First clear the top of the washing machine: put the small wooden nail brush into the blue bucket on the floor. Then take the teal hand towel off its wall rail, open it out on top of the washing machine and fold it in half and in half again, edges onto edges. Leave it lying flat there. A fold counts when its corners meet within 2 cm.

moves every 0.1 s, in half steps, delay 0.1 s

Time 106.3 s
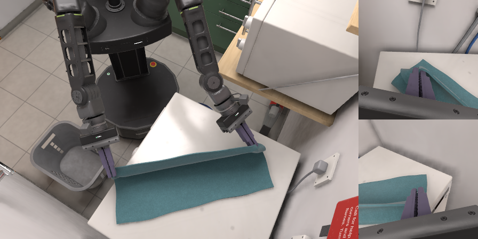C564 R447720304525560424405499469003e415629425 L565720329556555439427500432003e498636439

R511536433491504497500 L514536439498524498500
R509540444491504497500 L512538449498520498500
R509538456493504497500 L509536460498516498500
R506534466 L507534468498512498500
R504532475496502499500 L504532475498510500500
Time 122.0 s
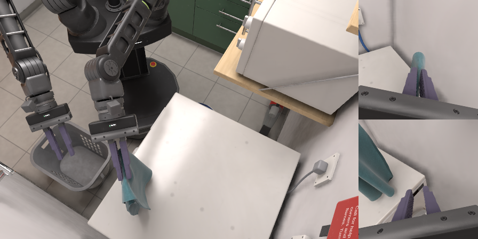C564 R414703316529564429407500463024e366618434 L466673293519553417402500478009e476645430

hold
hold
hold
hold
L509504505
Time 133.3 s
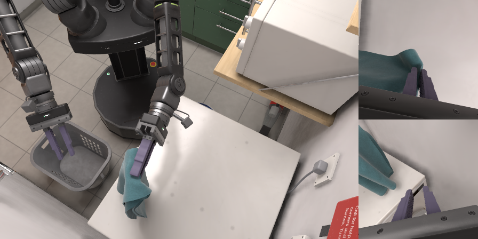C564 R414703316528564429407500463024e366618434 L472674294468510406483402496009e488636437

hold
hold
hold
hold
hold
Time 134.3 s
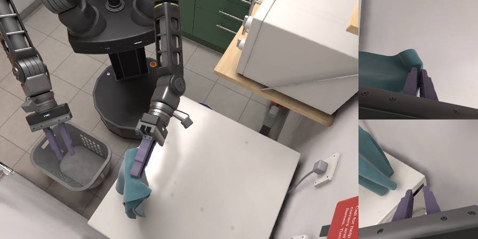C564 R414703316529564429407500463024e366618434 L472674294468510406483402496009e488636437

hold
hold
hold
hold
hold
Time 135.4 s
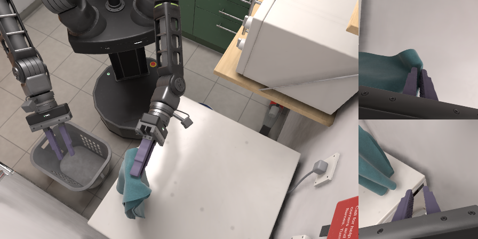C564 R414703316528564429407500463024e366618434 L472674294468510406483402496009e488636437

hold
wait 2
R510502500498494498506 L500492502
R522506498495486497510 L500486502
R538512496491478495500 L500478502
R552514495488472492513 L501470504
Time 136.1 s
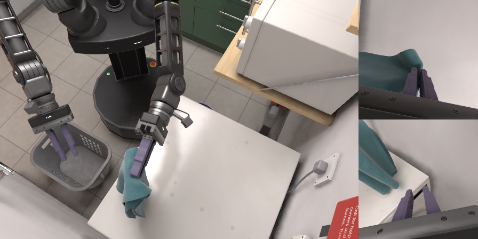C564 R418704316535562430410500456024e364620432 L472672294468510406483402496009e488635437

R563518491484466491500 L501466504
R565518487478466490506 L500466502
R561520488471474487500e488554451 L500472502
R557524488469482485500e520538454 L503480504
R551526487465490486500 L503488504
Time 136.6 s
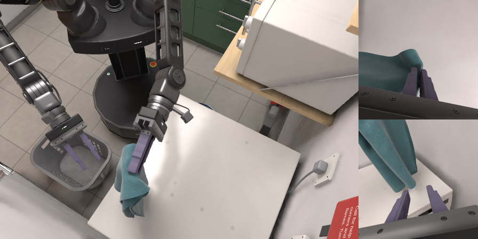C564 R434710312559544432425497434039e354634420 L472664294468510406483402496009e489633439

R542526485463496486505
R536528484461500488500
R532528484463502488500
R528522487467502487500
R527518489472502489500
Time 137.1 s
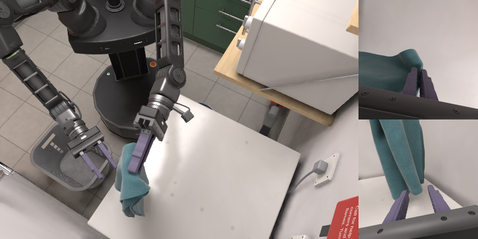C564 R445718307564512424426483435044e362648406 L472664294468510406483402496009e489633439

R519514495478500492500
R512508500487500494500
R506502501493500497500
hold
hold
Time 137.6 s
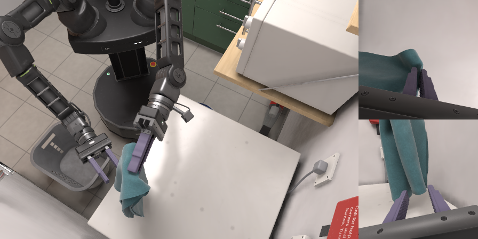C564 R449721305564497423425478438044e366661400 L472664294468510406483402496009e489633440

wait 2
R508494497
R517492491
R526492483
R528492475
R528492473
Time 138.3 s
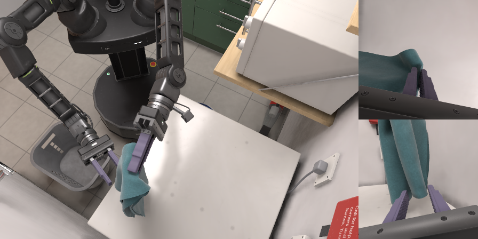C564 R452720303564497423425478438044e368662399 L472664294468510406483402496009e489633439

R526494473 L501496504
R521496478
R514496485
R507498495
hold
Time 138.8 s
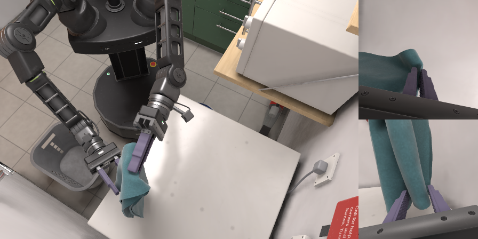C564 R458719296564497423425479438044e373665397 L472664294468510406483402496009e489633440

hold
R500496502500500500460
R500496502500500500490
R500498502500500500460
R501498504500500500490
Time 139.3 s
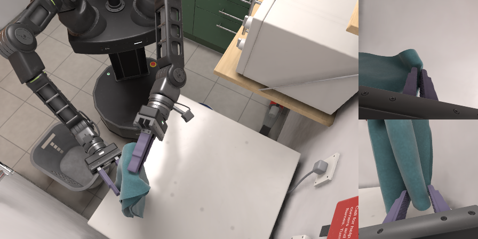C564 R458719295564497423425479438044e373665397 L472664294468510406483402496009e489633440

R501498504498500500490
R498498502498502500490
R500498502500500500490
R500496502500500500490
R500496502500500500490
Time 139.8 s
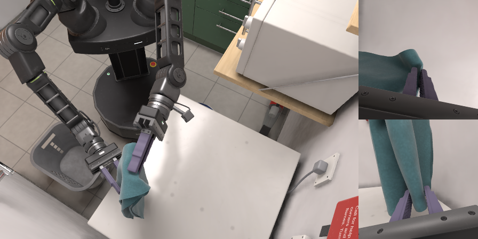C564 R459719296564497423425478438031e373666397 L472664294468510406483402496009e489633440

R500498502500500500490
R500498502500500500493
R500498502500500500492
R500498502500500500491
R500498502500500500495
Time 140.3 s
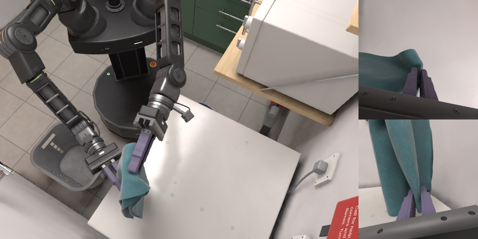C564 R458719296564497423425478438009e373665397 L472664294468510406483402496009e489633440

hold
R501498504500500500495
hold
hold
hold
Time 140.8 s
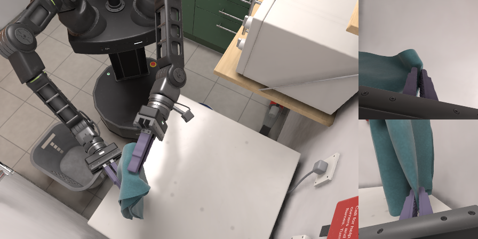C564 R458719296564497423425479438007e373665397 L472664294468510406483402496009e489633440

hold
hold
hold
hold
hold
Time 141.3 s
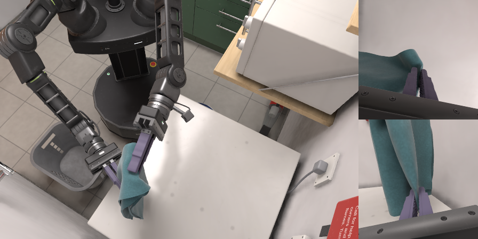C564 R458719296564497423425479438007e373665397 L472664294468510406483402496009e489633440

hold
R496500501501500504500 L503506504
R491504497502500510500 L505516505500500498500
R487508494503500518500 L511528504501500494500
R483512495504500524500 L517536505501500492500
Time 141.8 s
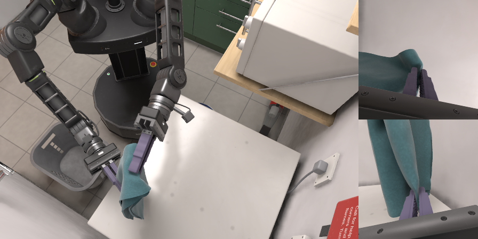C564 R457720295564500423425476438007e373664397 L472665294468510406482402496009e489633439

R483510495505498530500 L524540508502502489500
R483506497506496535500 L532538511502502487500e503508493
R486498500504496538500 L543532513503500483500
R493492505501494538500 L547526514503500483500
R501486506499492539500 L553526515503500483500
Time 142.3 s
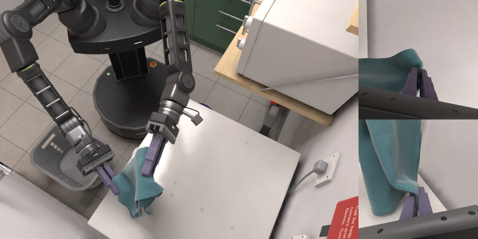C564 R453722293563522425437458435006e374654400 L480676295469516406471405494009e490635438

R505484507499492539500 L553528515503500483500
R512482508496492537500 L555530515505500483500
R516480509494490538500 L555532515505500483500
R518480509494488538500 L555534515503500483500
R518480511494490536500 L555536515503500483500e507514493
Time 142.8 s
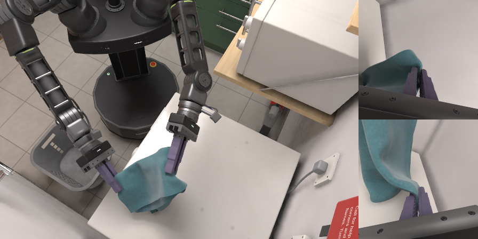C564 R455719295557541429462437432006e380644405 L495685299472524407456411490009e495635438

R522480510494490536500 L555540515503500481500
R528478511494490534500 L555544515503500481500
R535478512494492534500 L559548514505498481500
R541476513491492532500 L559552514504498479500
R543474515491492532500 L558558516504500479500
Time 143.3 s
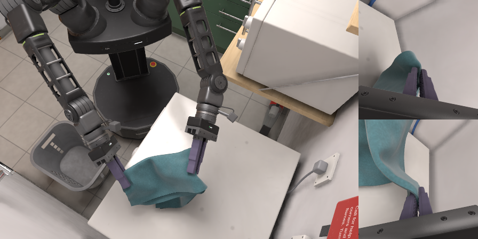C564 R462713297548555431491425434006e388638408 L511697302477532408441420487008e499639437

R543474515493494530500 L556558517504500479500
R545478513492494526500 L551556514504500477500
R545482513492494524500 L543556513506500477500e501528484
R547486512493494519500e548508508 L536554510506498477500e497526482
R547490512493496515500e548510506 L530552509504498477500e497526484
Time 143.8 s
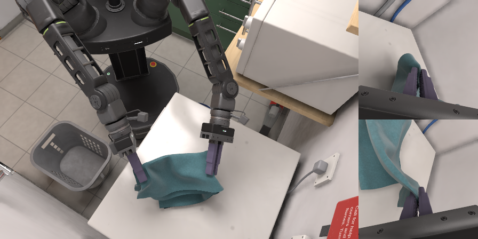C564 R475707300537561430517422440006e400637411 L526714306484540410426435484008e502646434

R547492512492496514500e543514503 L528552509504500477500
R544494511494496513500e539518501 L526550508506500477500
R541494511494496511500 L523546506504498479500
R534496510495496509500 L519538507503498481500
R525494506495496507500 L513526506502500487500
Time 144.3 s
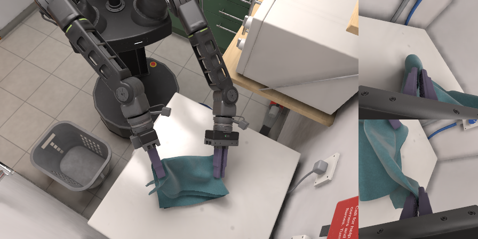C564 R487706303531562428529421446006e411640413 L534728307494547412414453481008e501652430

R513498504497498505500 L507516505503500491500
R505496503 L503506504
R501498504
hold
hold
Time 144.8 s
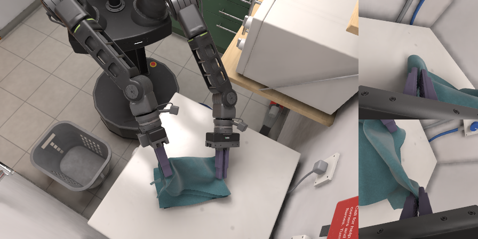C564 R492705304530561427533421448006e414641413 L536733308497548413411459480008e501654429

hold
hold
R496498503
L496498501
R496496503
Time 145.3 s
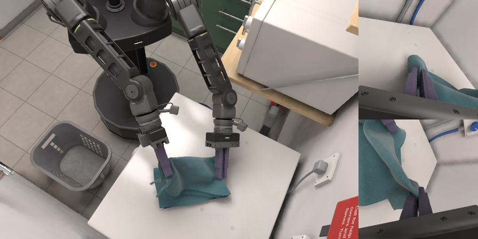C564 R492706304530561427533421448006e414641413 L536733308497548413411459480008e501654429

hold
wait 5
L498498502500500500532
hold
hold
hold
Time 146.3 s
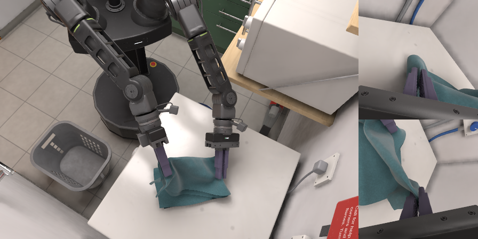C564 R491705304530561427533421448006e414641413 L536733308497548413411459480009e501654429

hold
hold
hold
hold
R500500502 L499494504
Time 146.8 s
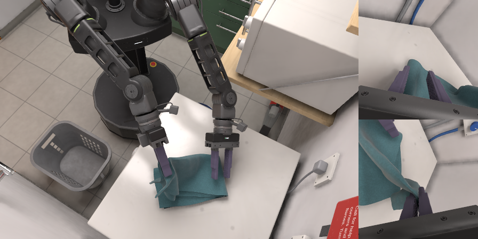C564 R491705304530561427533421448006e414641413 L536733308497549413411459480040e501654429

R504500501498500500500 L500486510
R510502500496500499500 L503474520500500498504
R518504497493500497500 L505462530500502498500
R520506488489500496500 L504450538501504494512
R521508478487500494500 L501438542504506485500e483442529
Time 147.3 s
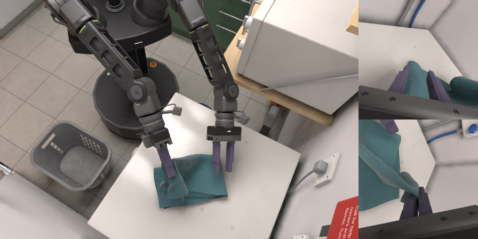C564 R495707303531558425532419450006e417643414 L537727313497548413410461481040e501648432

R517506469486500492500 L497428543508510476516e476438535
R507502458484500491500 L495422541511512468500e473438541
R502500455484498491500 L495426539510514464500e473444541
R501500459486498490500 L494432534508514466500e474454535
R498500466488500492500 L494446525507512472500
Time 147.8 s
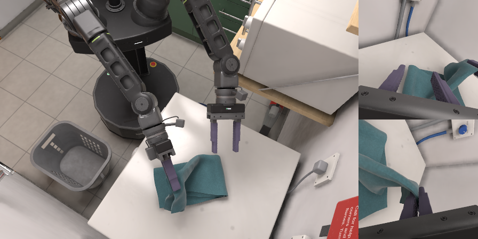C564 R498709292535546419526412461006e424652412 L537707324502554416401487489060e495631443

R498498478491500495500 L495462519507508481500
R498498488 L496476513504504489500
R499496496498500498500
hold
hold
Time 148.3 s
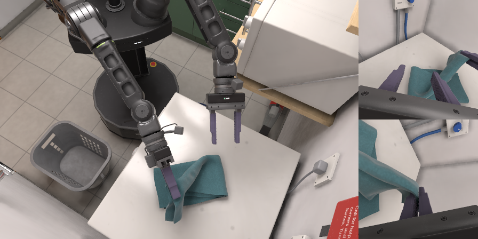C564 R498709287536541417523409465006e426657411 L536700327505557418400500494060e491625448

hold
hold
hold
hold
hold
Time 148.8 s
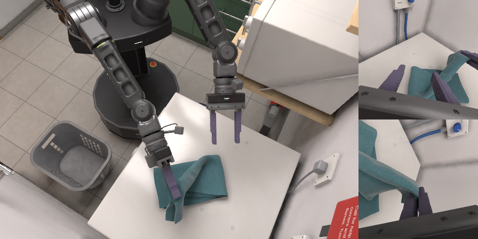C564 R498709287536541416523409465006e426657411 L536700327505557418400500494060e491625448

hold
R502492510496500501500 L501486504500498500500
R507484517491500506500 L501472508
R511470531486500511500 L502452512502496500500
R517460542482500515500e555480562 L504434513504492499500
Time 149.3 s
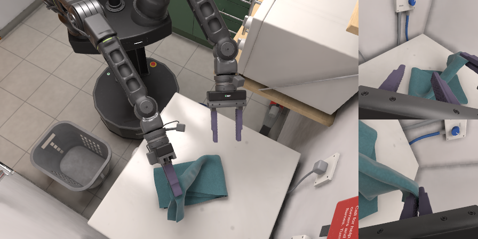C564 R500707290536539415526408469006e429656414 L537696328506558418400500493060e491624449

R523446549477500520500e557482571 L505416517504490499500
R528440554473498521500e549482571 L507408519504490501500
R536438555471494521500e535484561 L508404521504490501500
R543440551473492523500 L508404521506490499500
R553438548473488523500 L507402519506488499500
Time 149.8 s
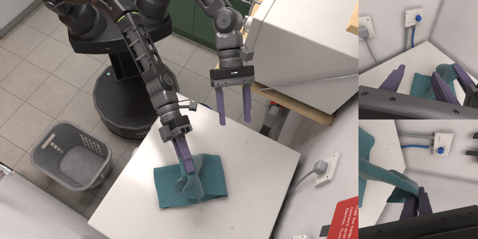C564 R509692303533525409544411492006e443649433 L540672333513561422401500484060e482619454

R560440544473486523500 L507404519504488501500
R566444541475484521500 L507414517504490501500
R570450539477484518500 L507428515504492499500e492506489
R575460534480484516500 L504450511502494500500e494506489
R574474528484486515500 L499468506
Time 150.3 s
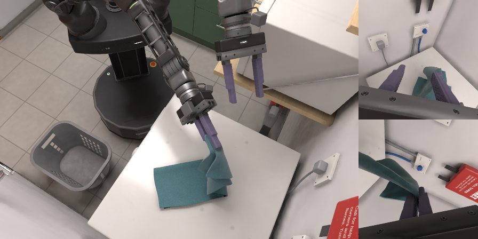C564 R527677315542511410561423519006e447649441 L542649338520564426403500474060e477619455

R563490522488488510500 L499484504500498500500
R547504516491490506500
R530522509
R513538504502498500500
R492546499507502495500e508522501
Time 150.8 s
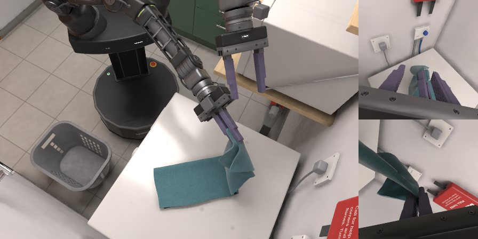C564 R541679319549508413564429529006e450658439 L543647338521564426404500473060e477619454

R473548497511504492500
R458548493515506491500 L496496503
R447546489516508489500
R443544489518510489500
R441544488518510489500
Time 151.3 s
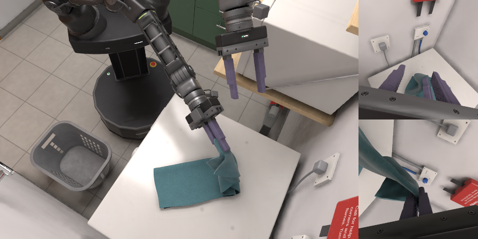C564 R532693316545515412559421516006e451659440 L542647338521564426404500473060e477619454

R441544488516510489500
R445542487514510489500
R451536488512510490500
R460530491511508492500
R470522493509506494500
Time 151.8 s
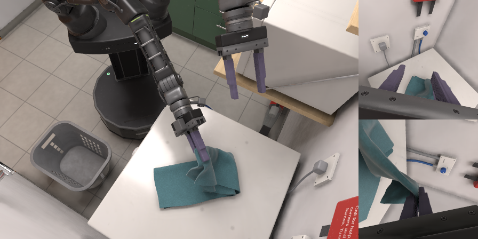C564 R519704313539523411551414500006e448654437 L542647338521564426404500473060e477619454

R481512497505504495500
R490504500504502497500
R494500501
hold
hold
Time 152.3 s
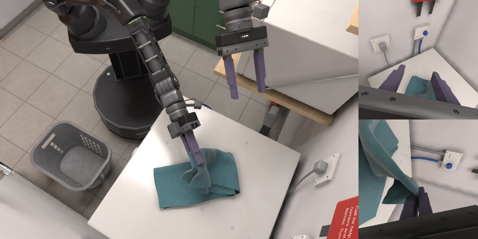C564 R515707312537526411549413495006e446653436 L542647338521564426404500473060e477619454

hold
hold
hold
hold
hold
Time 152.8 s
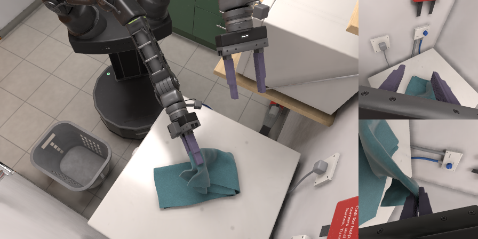C564 R515707312537526411549413495006e446653436 L542647338521564426404500473060e477619454

hold
hold
hold
hold
hold
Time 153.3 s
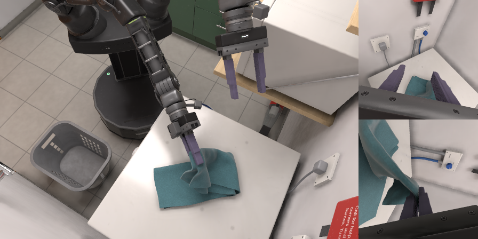C564 R515707312537526411549413495006e446653436 L542647338521564426404500473060e477619454

hold
hold
R493500497500502498500
R490502490501502494500
R484504480503504491500
R479508473504504487500
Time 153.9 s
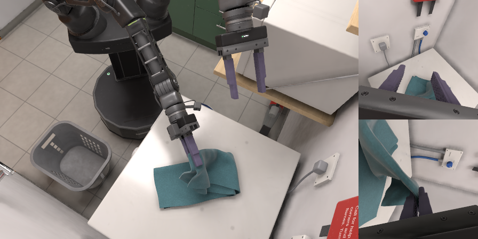C564 R514708310537525410547412494006e446653435 L542647338521564426404500473060e477619454

R476512468506506485500
R472514464505506483500
R472518468505506483500
R473518470505506483500
R473522474507504483500
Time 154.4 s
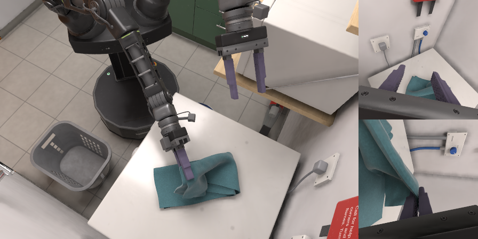C564 R508713301535525410533407487006e442657426 L542647338521564426404500473060e477619454

R472526478507504485500
R475522482506504487500
R477518486504502489500
R484514491505502491500
R489508496
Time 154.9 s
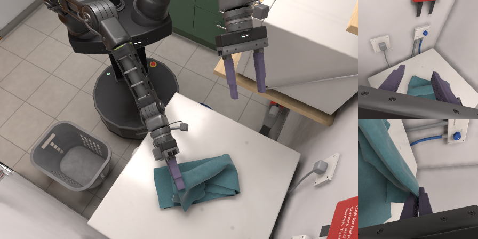C564 R501719295535525410521404481006e437660419 L542647338521564426404500473060e477619454

R494502499502500498500
hold
hold
hold
R495500507
R492502512502502500500
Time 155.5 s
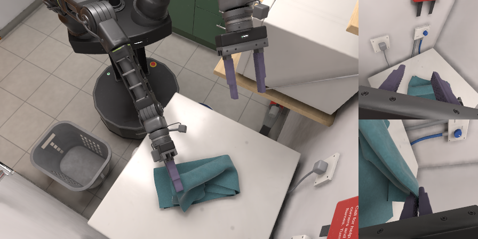C564 R501720294535526410519404480006e436661418 L542647338521564426404500473060e477619454

R487502518504502499500
R480506524504502499500
R475508531506502497500e498474511
R474512535508504497500e496472513
R474512535508504499500e493472509
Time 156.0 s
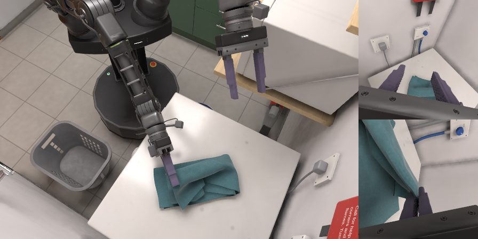C564 R497722300534528410518404477006e435655420 L542647338521564426404500473060e477619454

R475512533508504499500
R475514531508504499500
R477514530508504499500
R481512530508504497500
R482512525508502497500
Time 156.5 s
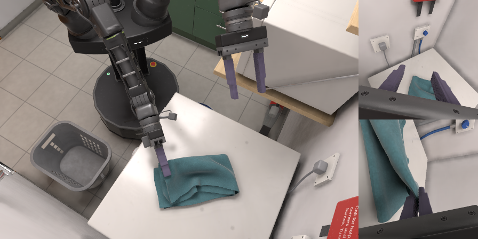C564 R490726309532534412516406469006e433647422 L542647338521564426404500473060e477619454

R487506517
R490504510502502500500
R495500507502502500500
hold
hold
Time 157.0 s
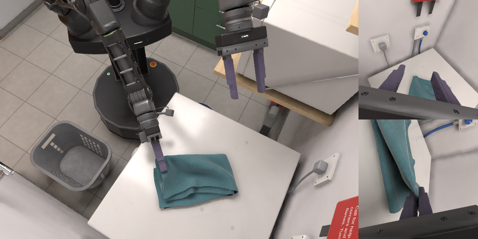C564 R487728313531537412514407465006e431644423 L542647338521564426404500473060e477619454

hold
R496506501502500500500
R494512499504500499500
R489518498506500499500
R489524498508500497500
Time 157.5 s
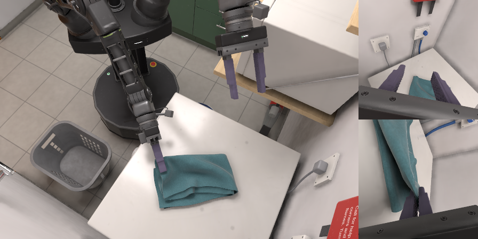C564 R487730312531539413514408464006e431645423 L542647338521564426404500473060e477619454

R489526498510500496500
R489524496508500499500
R493518493506500497500
R496514490506500497500
R498510486506500497500
